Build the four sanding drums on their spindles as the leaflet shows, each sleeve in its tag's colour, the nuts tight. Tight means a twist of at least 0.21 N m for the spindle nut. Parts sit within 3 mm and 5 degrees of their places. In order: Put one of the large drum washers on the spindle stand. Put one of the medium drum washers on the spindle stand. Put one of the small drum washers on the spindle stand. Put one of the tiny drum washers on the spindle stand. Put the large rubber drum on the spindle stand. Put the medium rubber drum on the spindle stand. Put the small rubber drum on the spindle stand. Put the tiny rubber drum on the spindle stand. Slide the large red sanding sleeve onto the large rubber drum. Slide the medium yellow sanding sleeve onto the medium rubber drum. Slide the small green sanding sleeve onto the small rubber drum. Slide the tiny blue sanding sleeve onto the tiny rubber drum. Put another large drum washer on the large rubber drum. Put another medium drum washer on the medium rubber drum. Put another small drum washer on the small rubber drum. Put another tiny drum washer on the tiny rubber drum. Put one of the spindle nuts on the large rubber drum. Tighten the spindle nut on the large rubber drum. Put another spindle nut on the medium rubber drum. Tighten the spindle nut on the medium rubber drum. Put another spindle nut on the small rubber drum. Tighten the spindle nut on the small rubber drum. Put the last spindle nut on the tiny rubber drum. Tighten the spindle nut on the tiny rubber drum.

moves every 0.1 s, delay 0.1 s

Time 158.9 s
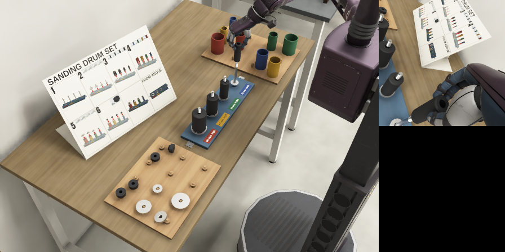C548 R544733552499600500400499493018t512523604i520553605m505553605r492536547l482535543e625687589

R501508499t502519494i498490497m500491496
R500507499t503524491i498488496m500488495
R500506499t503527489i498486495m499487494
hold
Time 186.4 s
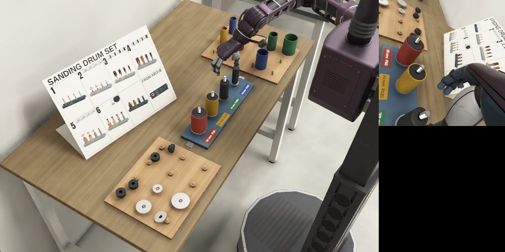C548 R534742534499600499407499463055t513505605i520573605m506573605r492534555l482534550e606698584

R533500547500503499500
R533500547501503499500
R533500547501502500500
R532500546501502500500
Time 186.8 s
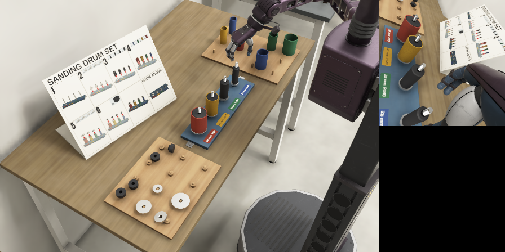C548 R548742554499600499406499466055t513505605i520573605m506573605r492534555l482533550e628697589

R532500548500503499500
R533500548500503499500e542494496
R533500547e538492495
R533499547501502500500
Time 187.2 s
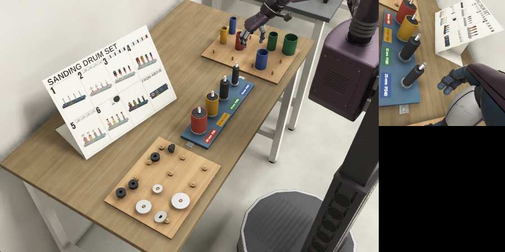C548 R561742574500600499405499470055t513505605i520573605m506573605r492534555l482533550e646695589

R532499547501503499500
R532499548501503499500
R532501547500503499500
R533503548500503500500
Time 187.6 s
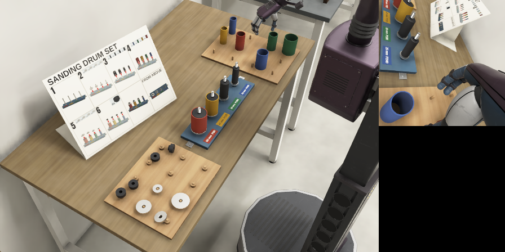C548 R575742593500600500404500473055t513505605i520573605m506573605r492534555l482533550e659694586

R530511544501503500500
R525524537
R517531525
R509531513
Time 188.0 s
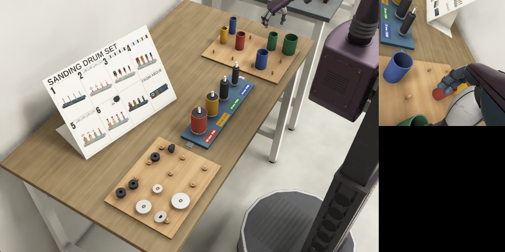C548 R586749610499600500403499476055t513505605i520573605m506573605r492534555l482533550e664695584

R503521504
R500510500
hold
hold
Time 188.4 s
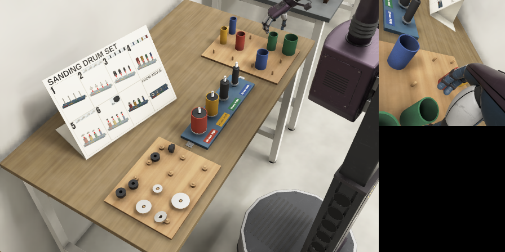C548 R588756613500600500403500476055t513505605i520573605m506573605r492534555l482533550e663698585

hold
R499508498t500502500m500499500
R499516498t500509500i499496500m499496499r500500499l500500499
R499520498t500503500i500499500m500498500r500500501
R500518499t500510499i499495500m500495499r500500499e496503501
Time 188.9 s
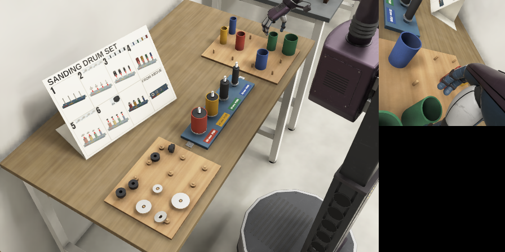C548 R588759612500600500403500476052t513508605i520573606m506572605r492534555l482533550e662699585

R500511499t500498500i500498500m500499500r500500501l500500501
hold
hold
hold
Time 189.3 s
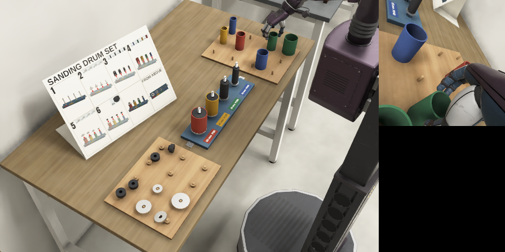C548 R588764612500600500403500476046t513511605i520569606m505569605r492534555l482533550e661700585

hold
Rt500505500i500495500m500495500
R500500499
Ri500495500
Rt500504500i500494500m500495500
Rt500504500
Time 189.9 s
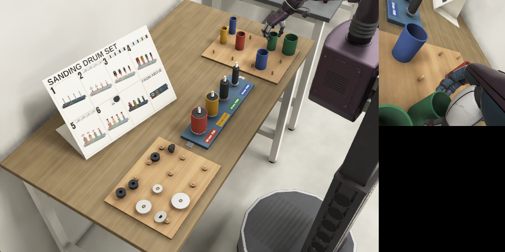C548 R588764612500600500403500476039t513513605i520565606m505565605r492534556l482533551e661700585

Rt500504500m500496500
Rt500506499i500497499m500499499r500500499l500500499
Rt501514497i499494498m500496498r500500497l500500498
Rt502520495i499491498m500493498l501500498
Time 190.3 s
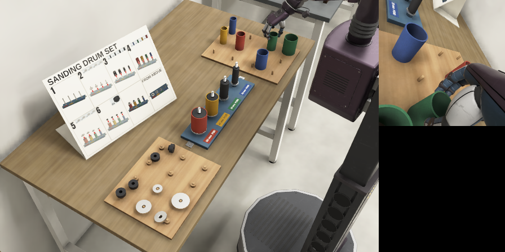C548 R588764612500600500403500476034t513515605i520561606m505562605r492534556l482533550e661700585

Rt502518496m500492498l501500498
R499495499t501518496i499489498m500490498r500500498l501500498
R499487499i499488498r500500498
R500473499r500500498l500500498
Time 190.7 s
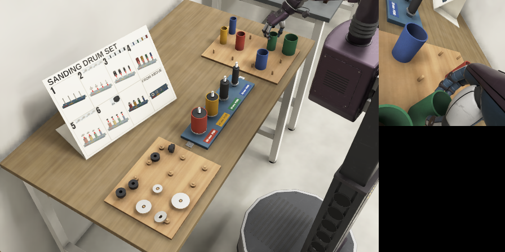C548 R588764612500600500403500476031t513518604i520561605m505561605r492534553l483533548e661700585

R500458499i499490498m500492498r500500498l500500498
R500447498t502514497i499493498m500494498r500500498
R498441496t502511498i499494499m500496499r500500498l500500498
R492445488t502508499i499496499m500497499r500500498
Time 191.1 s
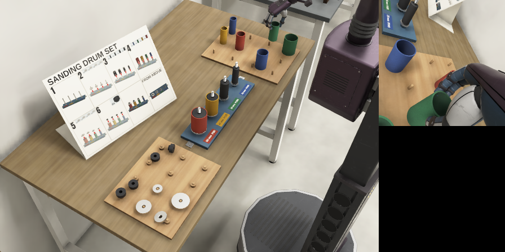C548 R588749613500600501403500476030t512517604i521560606m506561605r492534550l483533546e664695584

R484452477t501507499r499501498l500501499
R476466465t501507499i499496499m500497499
R469481457t501509498i499495499e490493505
R466493452t501512498i499494499m499495499r500501499l500501499e484495506
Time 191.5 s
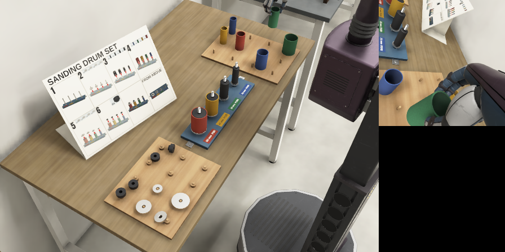C548 R582730605500600501403500476032t513516605i520560605m506561605r492534548l482534544e664691585

R465498450t501514497i499493498m499494498e480496507
R466500450499500500500t501517496i499491498m500492498r500501499
R466500450r500501499
R466500450t501518496i499490498m500492498
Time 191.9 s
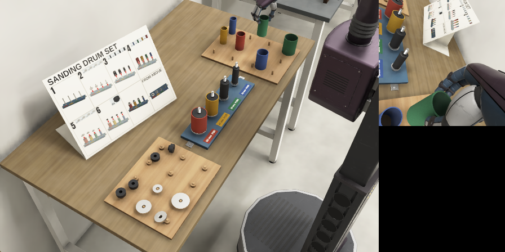C548 R568728585500600500403500476031t513517604i520560605m505561605r492535547l482535543e656689587

R465500449l500501500
R465500449
R466500450t502515497i499491498m500493498
R466500450t502514497i499492498m500494498e450496498
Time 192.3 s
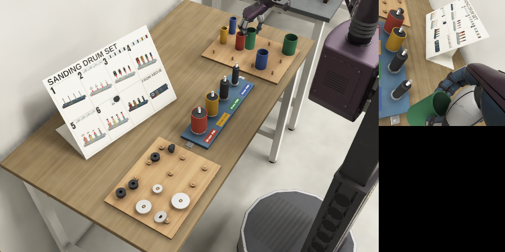C548 R556728568500600500403500476031t513517604i520560605m505560605r492536547l482535543e640689590

R466499450t502512498i499493499m500495499
R467500451t501511498i499494499
R468501452m500496499
R472505459t501510498
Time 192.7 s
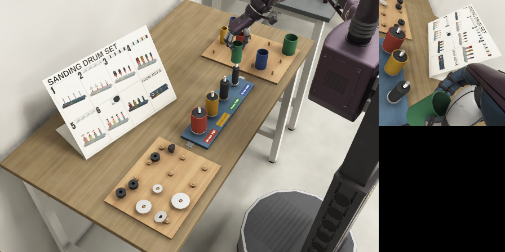C548 R540728546500600500403500476031t513517604i520560606m505561605r492536547l482535543e619688588

R480509470t501509499i499494499
R489509483m500496499
hold
R500501497t500509498i499495499m500497499r500500501
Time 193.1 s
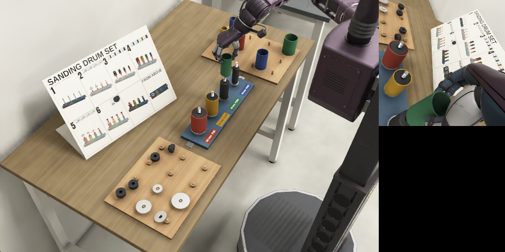C548 R531731533501600500403500476032t513516605i520560606m505561605r492536547l482535543e605690584

Rt500508498l500499500
Rt500507499i499496499l501499501
R500501499t501510498i499495499m500496499r500500501
R500509499501500500500t501515497i499492498m500494498
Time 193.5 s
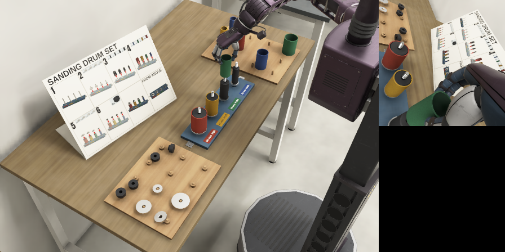C548 R531732533500600500403500476032t513516604i520560605m505561605r492536548l482535543e604690583

R501518499501500501500t502519496i499491498m500492498e501507500
R501520498501500501500i499490498r500500499l500501499
R500517498
R500511498t501516497i499491498m500493498
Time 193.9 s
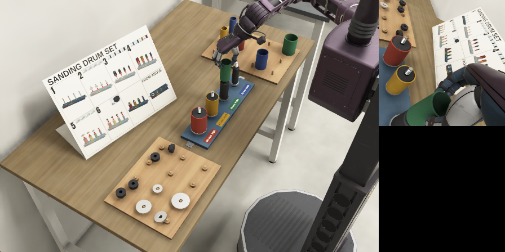C548 R532737533499600501403500476031t513517604i520560605m505560605r492536548l482535544e605693584

R500509499t501514497i499492498m500494498
R500506499t501511498i499494499m500495499
R500506499t501508499i499495499m500497499
Rt501507499i499496499
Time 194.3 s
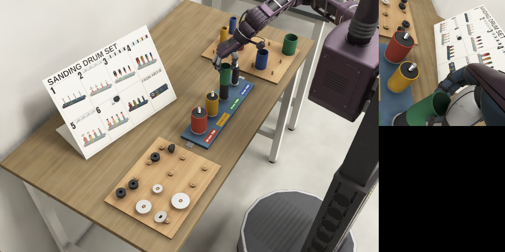C548 R532741533499600501403499476031t513517604i520560605m505560605r492536547l482535543e605695583

Rt501506499m500498499r500500501l500499501
Ri499496499r500500502l500499502
Rt501510498i499495499m500496499
Rt501514497i499493498m500494498r499500500
